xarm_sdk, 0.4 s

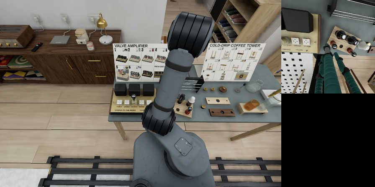R 408 5 155, 0 1 -100, 75 -66 0, 45. Base. Camera 9 170 830, 53 0 -85, 1 -100 0
arm.set_servo_cartesian([408.0, 4.9, 154.7, -179.7, -0.5, 48.4])
arm.set_gripper_position(300)
base.move(0.0, 0.0, 0.0)

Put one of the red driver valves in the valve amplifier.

arm.set_servo_cartesian([405.6, -28.4, 122.3, -180.0, -0.1, 49.9])
arm.set_gripper_position(261)
base.move(0.0, -0.2, 0.0)
